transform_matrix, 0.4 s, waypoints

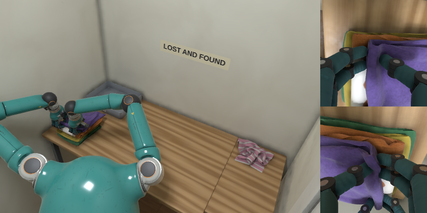R 486 185 886, 33 11 -94, -87 42 -26, 3, tips 0 -8 140, 12 11 143, -12 11 143. L 531 286 885, 29 0 -96, 87 -43 26, 16, tips 0 16 144, 12 -16 146, -12 -17 146. Base. Camera -528 -243 1885, 78 -2 -63, 0 -100 4
right matrix: -0.368 -0.868 0.335 0.486 -0.899 0.424 0.111 0.185 -0.238 -0.260 -0.936 0.886; gripper: 0.003; thumb: 0.000 -0.008 0.140; index: 0.012 0.011 0.143; middle: -0.012 0.011 0.143
left matrix: 0.409 0.867 0.285 0.531 0.905 -0.426 -0.004 0.286 0.118 0.260 -0.958 0.885; gripper: 0.016; thumb: 0.000 0.016 0.144; index: 0.012 -0.016 0.146; middle: -0.012 -0.017 0.146
base: 0.000 0.000 0.000

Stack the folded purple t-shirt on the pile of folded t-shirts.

right matrix: -0.368 -0.868 0.334 0.488 -0.899 0.424 0.110 0.184 -0.238 -0.260 -0.936 0.884; gripper: 0.000; thumb: 0.000 0.011 0.130; index: 0.012 -0.007 0.136; middle: -0.012 -0.006 0.137
left matrix: 0.409 0.867 0.286 0.534 0.905 -0.426 -0.004 0.284 0.118 0.260 -0.958 0.885; gripper: 0.008; thumb: 0.000 0.013 0.145; index: 0.012 -0.012 0.146; middle: -0.012 -0.011 0.146
